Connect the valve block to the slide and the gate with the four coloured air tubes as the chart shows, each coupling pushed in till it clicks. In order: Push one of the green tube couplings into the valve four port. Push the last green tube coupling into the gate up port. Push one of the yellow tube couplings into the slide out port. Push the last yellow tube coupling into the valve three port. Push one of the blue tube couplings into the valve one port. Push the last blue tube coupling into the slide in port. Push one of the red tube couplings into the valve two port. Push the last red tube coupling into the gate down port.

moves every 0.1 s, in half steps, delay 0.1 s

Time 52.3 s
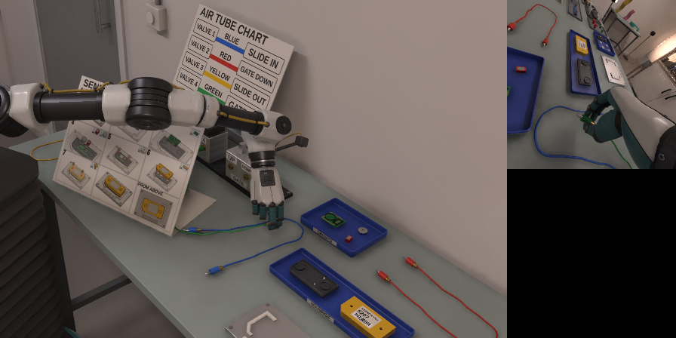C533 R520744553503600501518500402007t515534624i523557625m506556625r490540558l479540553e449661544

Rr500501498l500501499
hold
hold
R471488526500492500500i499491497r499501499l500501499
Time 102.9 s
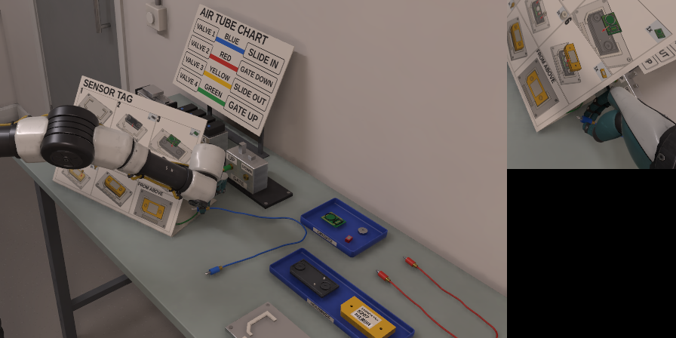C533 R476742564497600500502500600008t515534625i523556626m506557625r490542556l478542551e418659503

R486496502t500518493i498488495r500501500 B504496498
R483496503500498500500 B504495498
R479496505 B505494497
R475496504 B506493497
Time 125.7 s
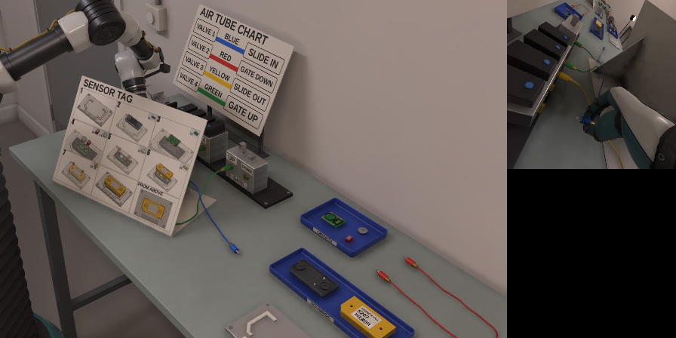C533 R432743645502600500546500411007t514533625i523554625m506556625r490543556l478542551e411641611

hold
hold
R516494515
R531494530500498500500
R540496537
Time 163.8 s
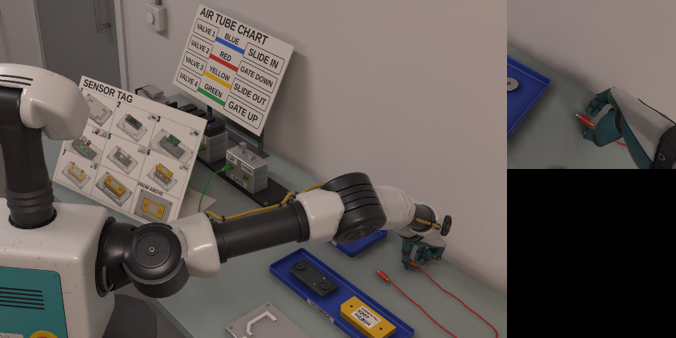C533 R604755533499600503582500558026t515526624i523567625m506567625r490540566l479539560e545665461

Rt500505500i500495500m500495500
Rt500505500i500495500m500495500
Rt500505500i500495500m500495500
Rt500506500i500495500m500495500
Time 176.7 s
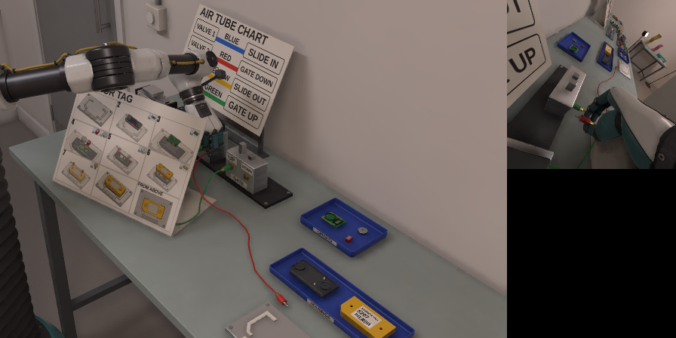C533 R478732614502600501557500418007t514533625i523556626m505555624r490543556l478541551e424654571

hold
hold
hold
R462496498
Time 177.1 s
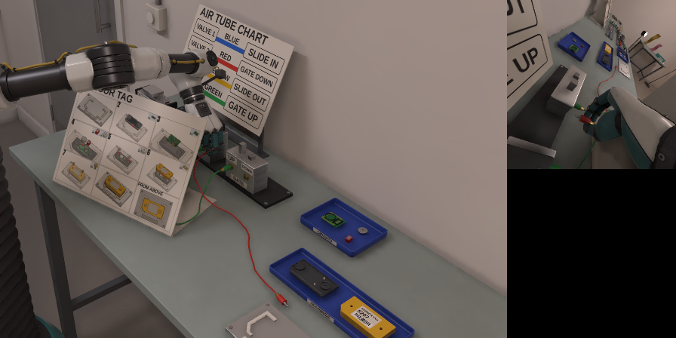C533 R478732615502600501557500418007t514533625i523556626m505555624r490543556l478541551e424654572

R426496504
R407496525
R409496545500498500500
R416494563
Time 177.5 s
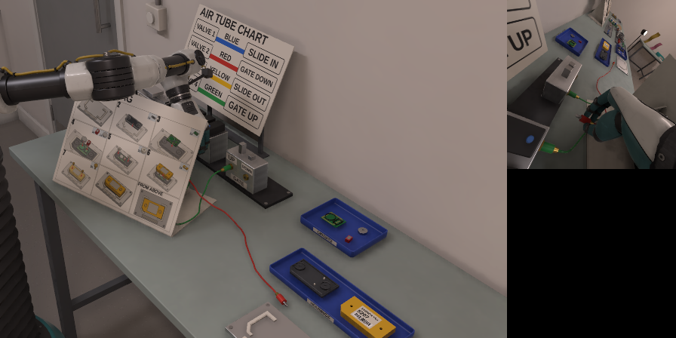C533 R465732617503600501557500418007t514533625i523556625m505555624r490543556l478541551e423653570

R420494576t502520493m500492496
R421494580500502502500
R424498574
R435512558502502502500
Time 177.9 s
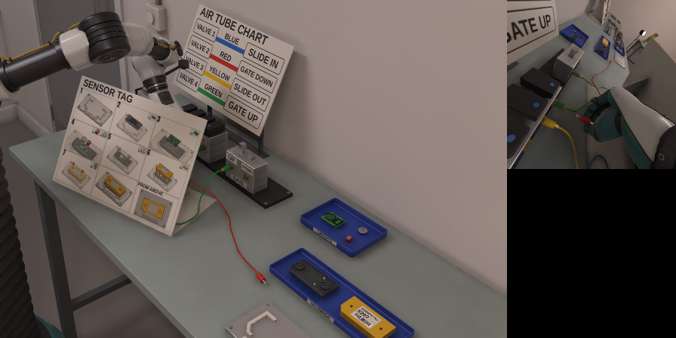C533 R450732630503600500557499418007t514533625i523556625m506555625r490543556l478541551e418640587

R451528540502502502500
R472546522
R488550508
R496534501
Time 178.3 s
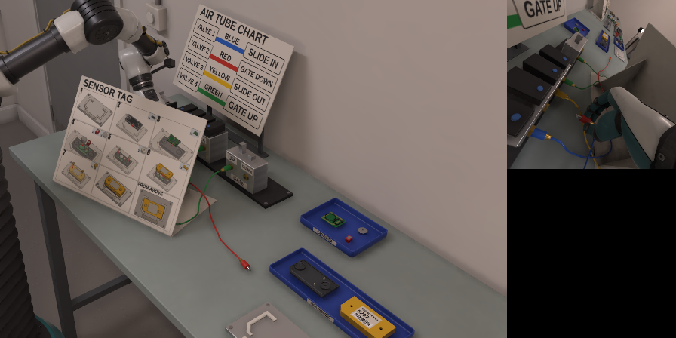C533 R440738639502600500556499417007t514533625i523556625m506555625r490543556l478541551e412637602

R498510500
hold
hold
hold
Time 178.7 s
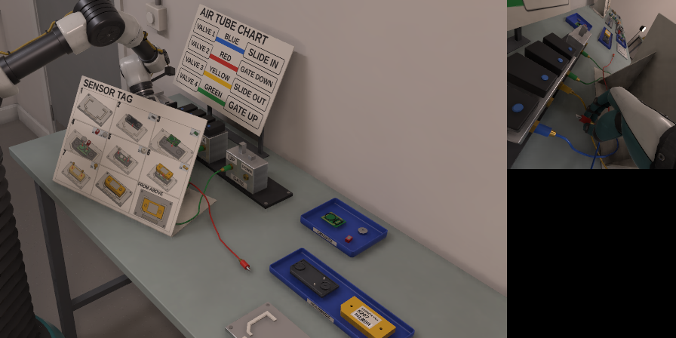C533 R440742639501600501556500417007t514533625i523556625m506555625r490543556l478541551e412639605

hold
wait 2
R518498513500502500500
R538498529
R543498534500502500500
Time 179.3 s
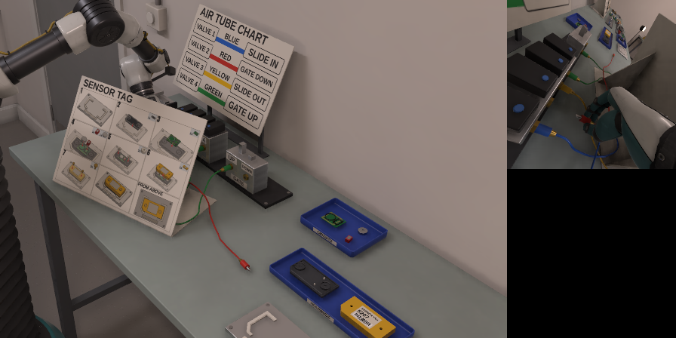C533 R441743640501600501556500417007t514533625i523556625m506555625r490543556l478541551e412640606

R536496528
R525496519
R516494513
R511496508
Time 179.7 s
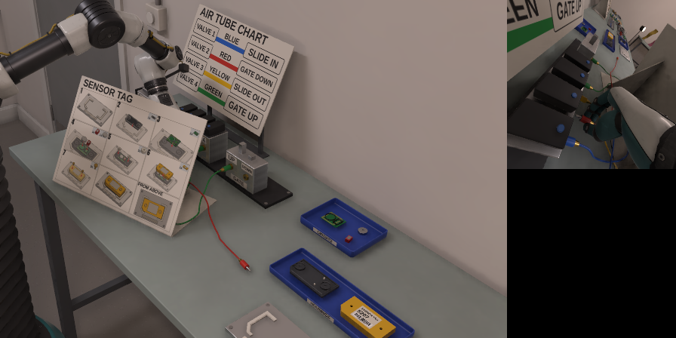C533 R450743647501600500555500416007t514533625i523556625m506555625r490543556l478541551e410644612

R509496508
R505496505
hold
R500496500
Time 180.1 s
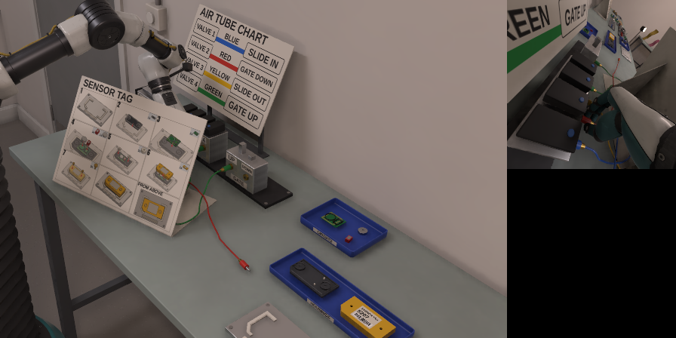C533 R451743648501600500555500417007t513533625i523555625m506555625r490543556l478541551e410645613

Rt505520493m500492496
hold
hold
R504496503500504498500t505524491i498486494m499490495
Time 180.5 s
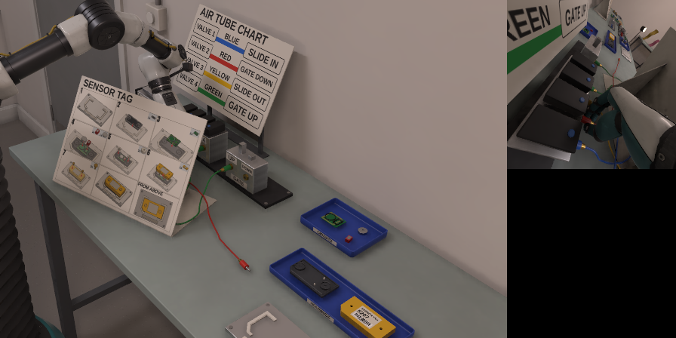C533 R451743648501600500555500417007t513533625i523555625m507555625r490543556l478541551e410645613

R507496507500506498500t505525491
R510496512502508498500i497486494
R510494514502506498500t506525490
R514494515502506498500m499489495
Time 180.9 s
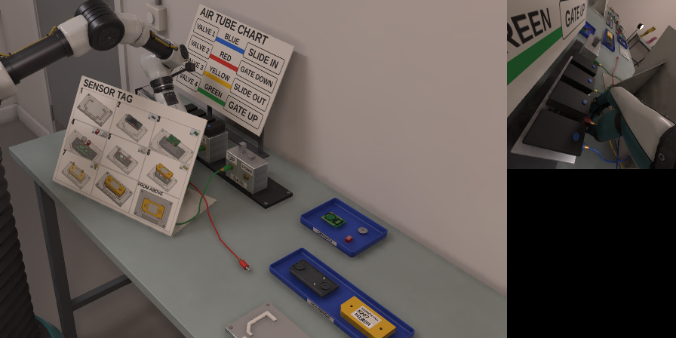C533 R452743649501600500551500414006t512534624i523555625m506555625r490543556l478541551e410647615

R515494517502506498500
hold
Rt509525491
hold
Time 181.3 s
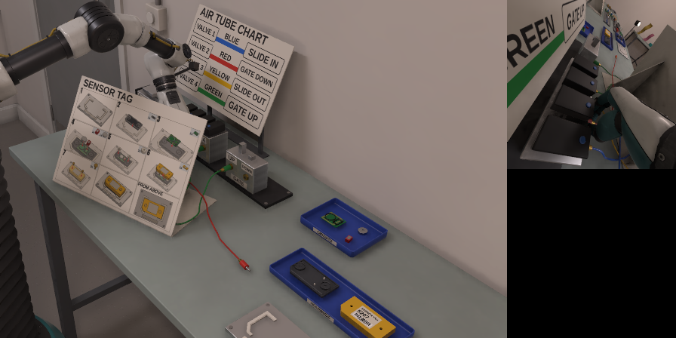C533 R453743650501600500549500413006t511534624i522555625m506556625r490543556l478541551e409648616

hold
R503496505502498498500t511525491m499487494
R500496500502494498500
R496496497500492498500
R495496495500494498500
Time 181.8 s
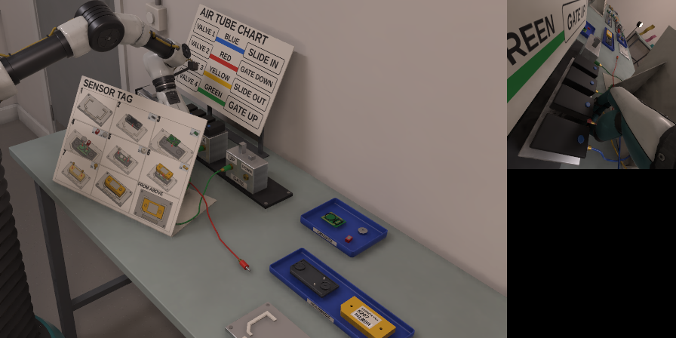C533 R453743650501600501552500414006t513534625i522555625m505555625r490543556l478541551e410647615

hold
R494496497t505527489i499488495
hold
hold
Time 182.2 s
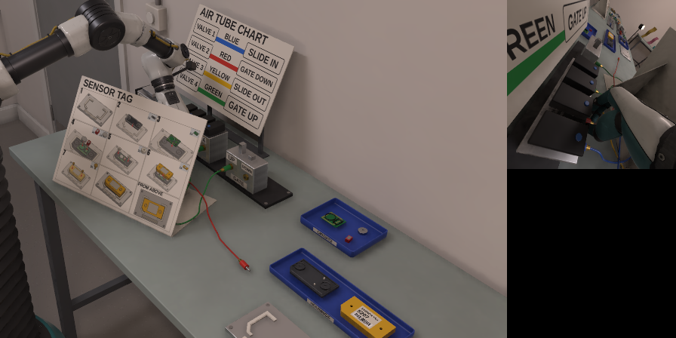C533 R453743650502600501553500415006t513533625i524555625m505555625r490543556l478541551e410646614

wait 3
R497498495
hold
hold
R497496495
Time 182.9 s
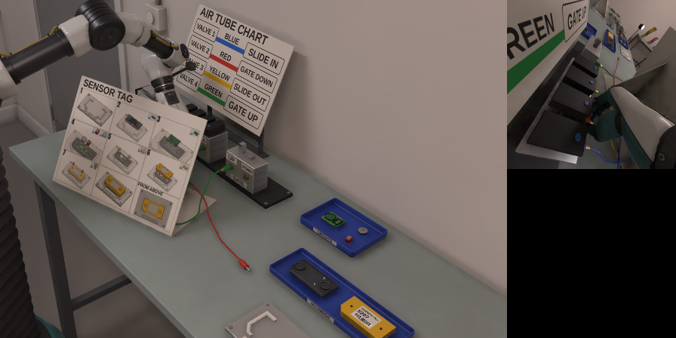C533 R453743650502600501553500415006t513533625i525554625m505555625r490543556l478541551e410646614

Rt503519493i498494497m501494496r500499502l500499501
R497494495t502504498i499505500m501505499r500498506l500499503
R495488495t502494499i500511500m501512500r500499506l501497506
R495466493t502492500i500511500m501512501r500498508l501498507
R493442491t501491500i500510500r500499505
R489432484502506500500t500496500i499504500r500499503
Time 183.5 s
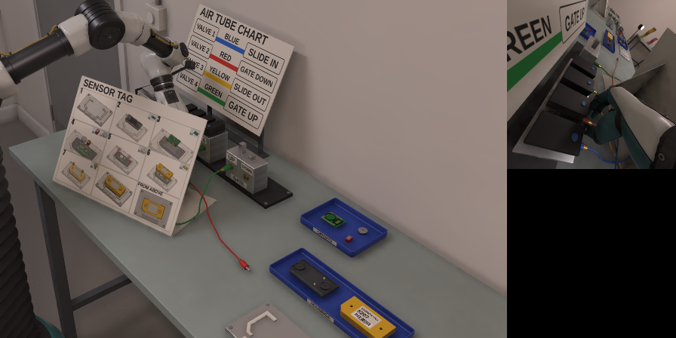C533 R453740649502600501553500415019t515530624i524564625m506565625r490541562l479539556e410644613

R484436473502514500500r500500501l500500501
R490454466502524500500r500500501l500500501
R500474464504530499500
R505486468504532499500
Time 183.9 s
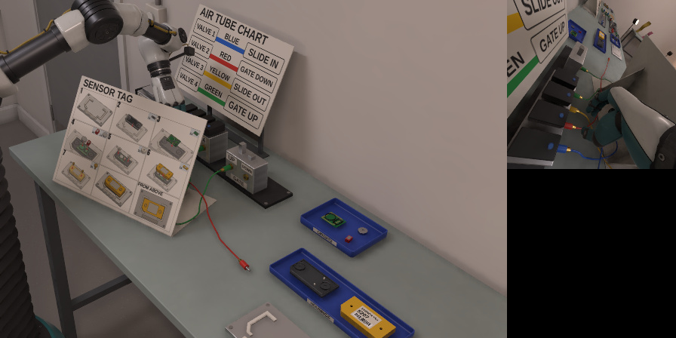C533 R451728643502600503542502409027t515525624i523568625m507568625r490540566l479538559e412638602

R504490474502528500500
R501494484
R497494493500506500500
hold
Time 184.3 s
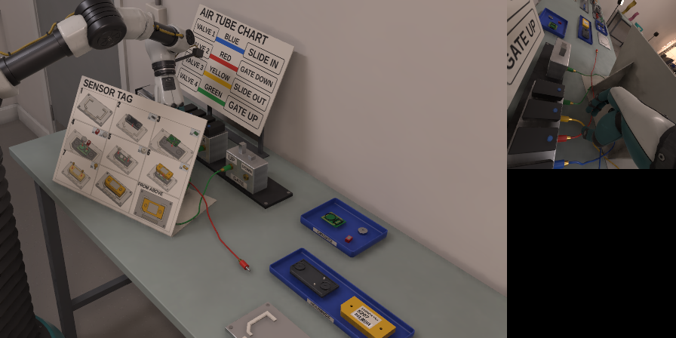C533 R452727639502600504528503404027t515525624i523568625m507568625r490540566l479539559e414639600

R496496499
hold
B500498497
B501491489
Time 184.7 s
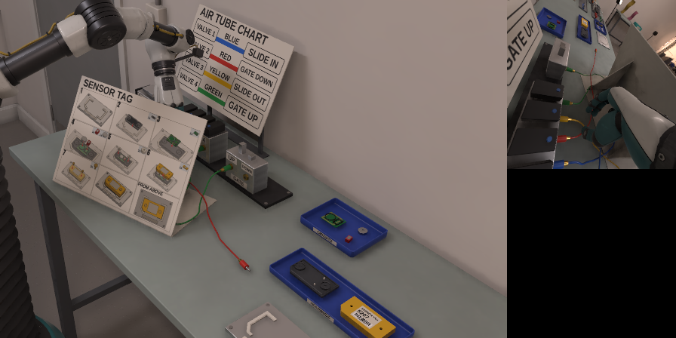C533 R452727639502600504527503404027t515525624i523568625m507568625r490540566l479539559e414639600

B501481477
B501471464
B501462453
B502456445
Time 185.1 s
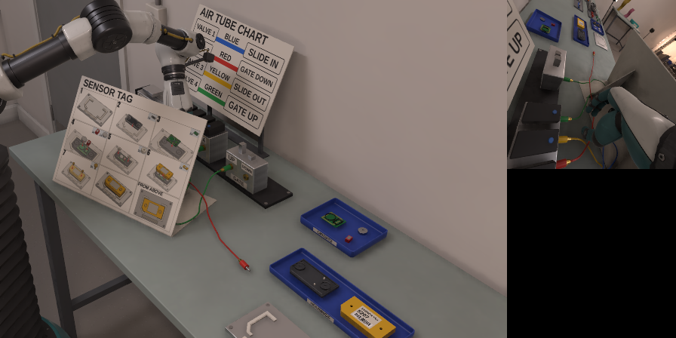C533 R465727625503600503519503402027t515525624i523568625m507568625r490540566l479539559e427640585

B502453442
B501450438
B501452440
B501454442
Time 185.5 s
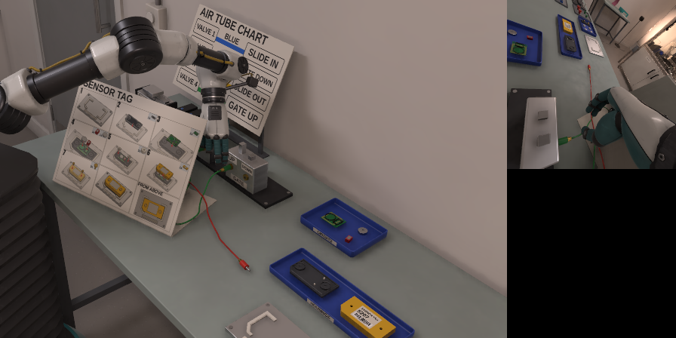C533 R489727594503600503504503400027t515525624i523568625m507568625r490540566l479539559e442639565

B501458447
B501465457
B501474468
B501484480
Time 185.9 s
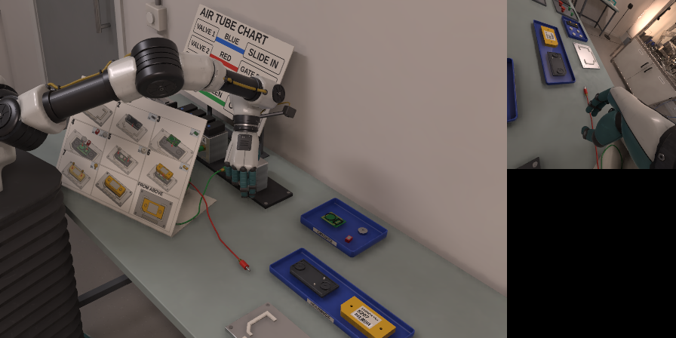C533 R506727560503600503488503401027t515525624i523568625m507568625r490540566l479539559e455639538

B501494491
hold
hold
hold
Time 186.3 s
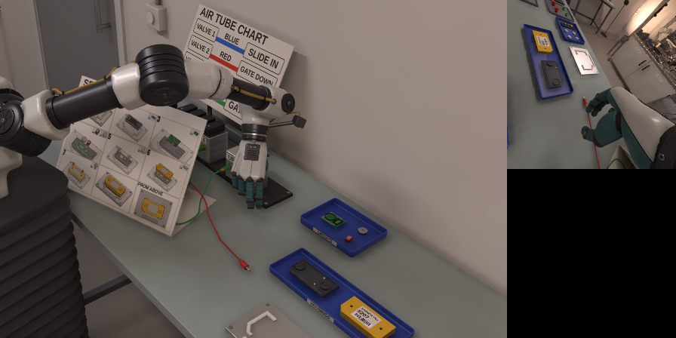C533 R509727552504600503485503401027t515525624i523568625m507568625r490540566l479539559e457639532

hold
hold
hold
hold
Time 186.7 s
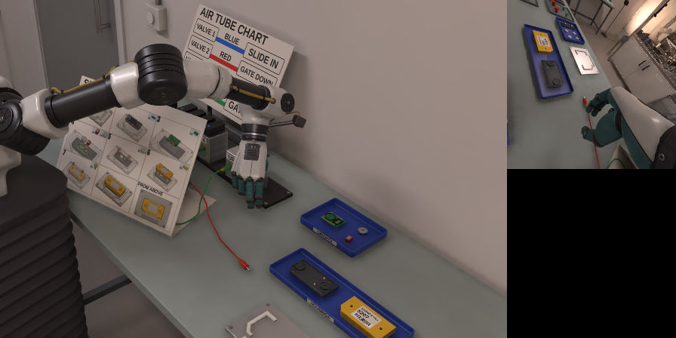C533 R509727552504600503485503401027t515525624i523568625m507568625r490540566l479539559e458639532

R496496499500502500500
R494502489500512500500
R492510476502526498500
R489516468502534498500
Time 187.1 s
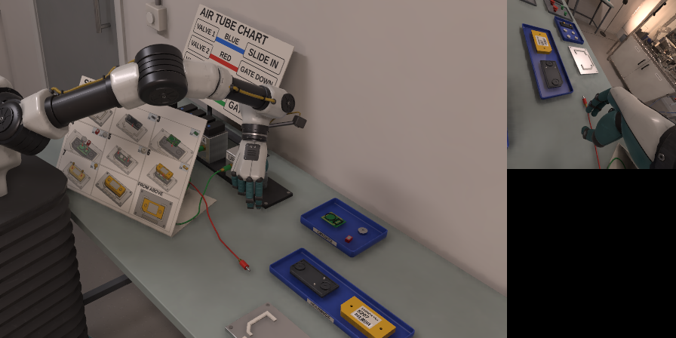C533 R509727551504600502482503402027t515525624i523568625m507568625r490540566l479539559e458640532

R488516465502538500500
R486516465502540500500
R485514467502540500500
R484514465500540502500
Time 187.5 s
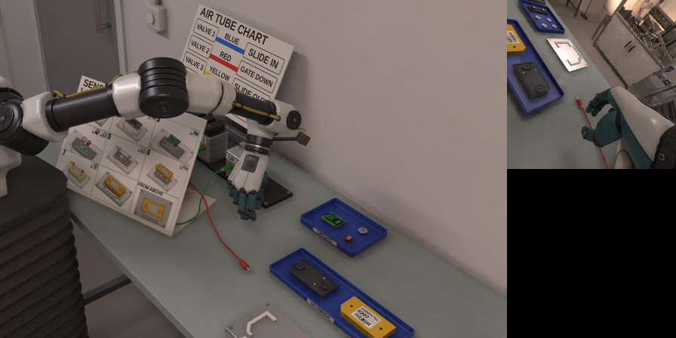C533 R507731545505600503457505410027t515525624i523568625m507568625r490540566l479539559e459644526

R484514465498538502500
R482514464498538502500
R481514466498538502500
R481518466497538504500
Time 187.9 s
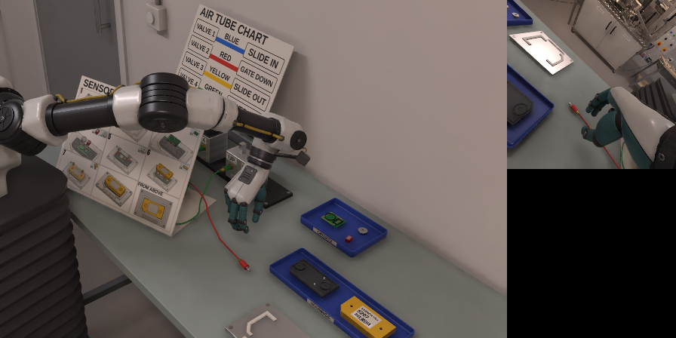C533 R504735536504600501431503428027t515525624i523568625m507568625r490540566l479539559e460651519

R483524469495536503500
R486540477497526504500
R490548488498514502500
R492534497
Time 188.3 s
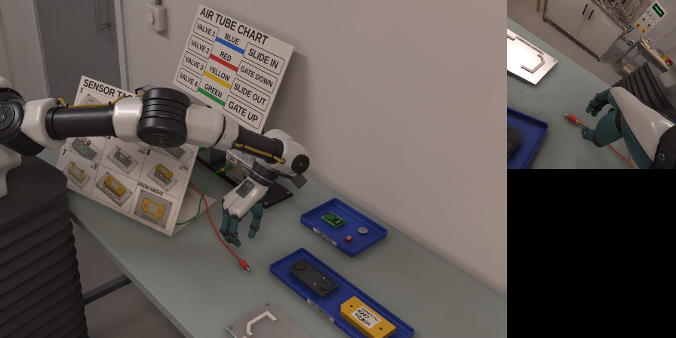C533 R502743531501600498417500444027t515525624i523568625m507568625r490540566l479539559e461657517

R496510499500502500500
hold
hold
R496496499
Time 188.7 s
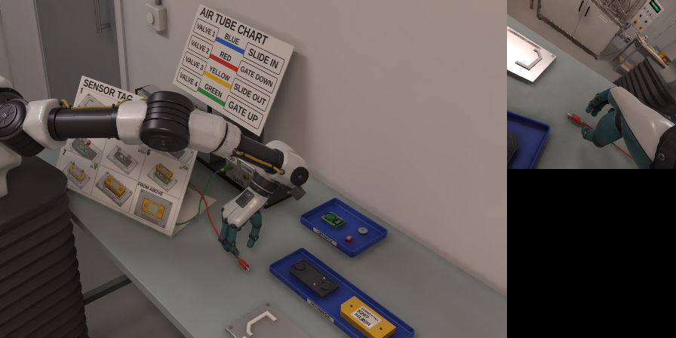C533 R501746531501600498416499446027t515525624i523568625m507568625r490540566l479539559e462657518

hold
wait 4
R498496502
hold
hold
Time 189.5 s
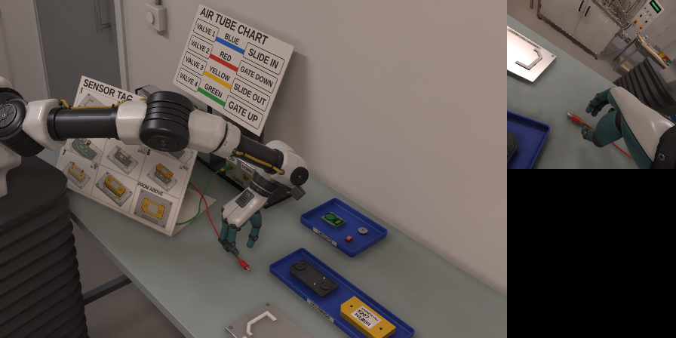C533 R501746531501600498416499446027t515525624i523568625m507568625r490540566l479539559e462657518

hold
R498514489
R499530480
R499534482
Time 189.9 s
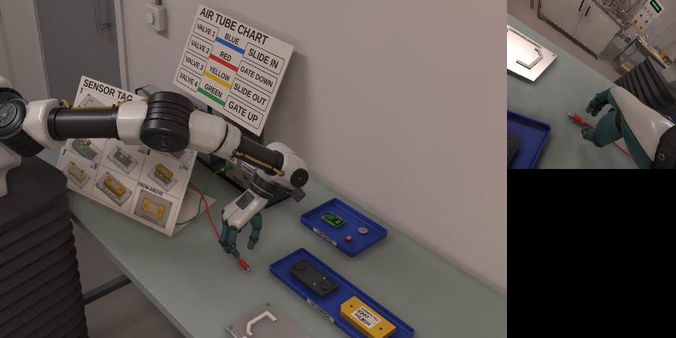C533 R502748530501600498416499446027t515525624i523568625m507568625r490540566l479539559e462658518

R500524490500500498500
R499518496
R496514497
hold
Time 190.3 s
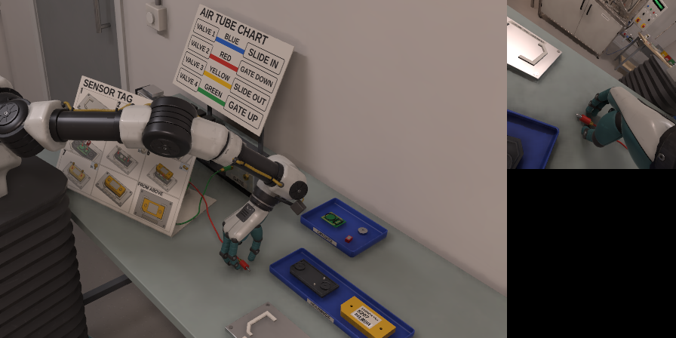C533 R502754528502600498416500446027t515525624i523568625m507568625r490540566l479539559e463662520

hold
hold
Rt500504500i500496500m500495500
hold
Ri500496500m500495500
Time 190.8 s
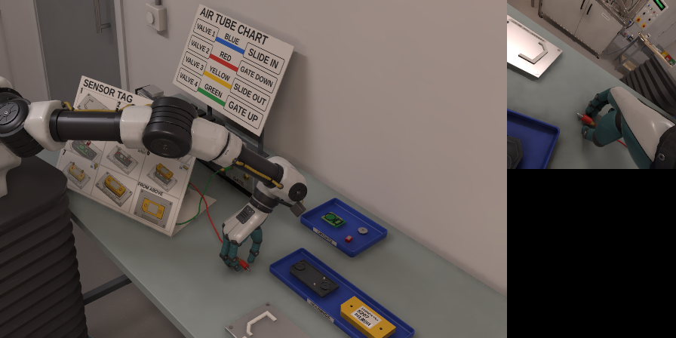C533 R502755528502600498416500446021t515528624i523565625m507565625r490540566l479539559e463662520

Rt500503500i500496500m500495500
Rt500503500i500496500m500495500
Ri500496500m500495500
Rt500503500i500496500m500495500
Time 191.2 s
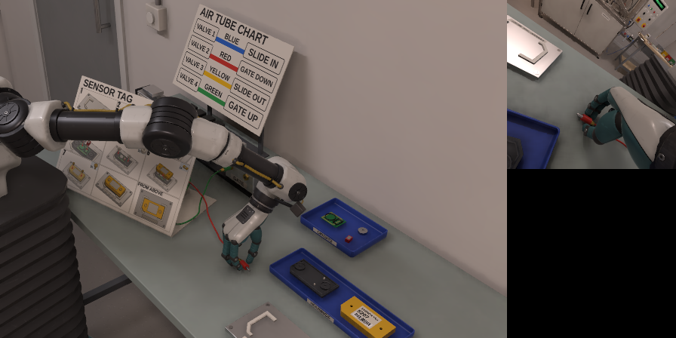C533 R502755528502600498416500446014t515531624i523561625m507560625r490540566l479539559e463662520

Rt499503500i500496500m500495500
Rt499499500i500496500m499500500
Ri500495500
Rt500505499i500499500m500497499
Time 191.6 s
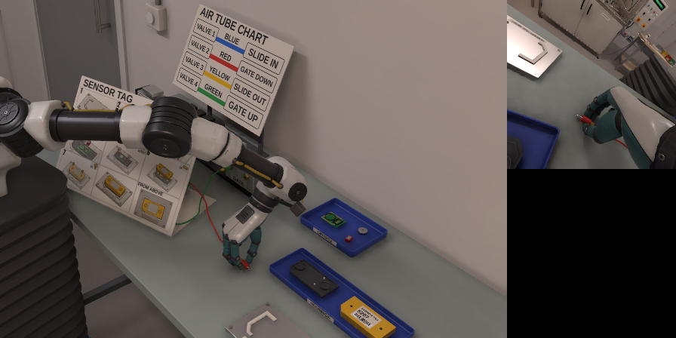C533 R502755528502600498416500446011t515531624i524557626m506557626r490540566l479539559e463662520

Rt502513496i499497498m500493497r500500498l500501498
Rt502518494i498495497m500491496r500500497l501500497
Rt502516495l501501497
Ri499493498r500500497l501501497
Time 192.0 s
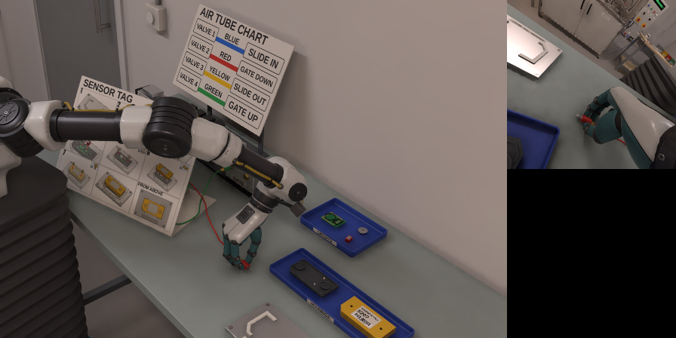C533 R502755528502600498416500446008t515534623i523557625m507556625r490540564l479539557e463662520

Ri499493497r500500497
Rt502515495m499491496l500500498
Rt502516495i499493497r500500497l500500498
Rl500500498
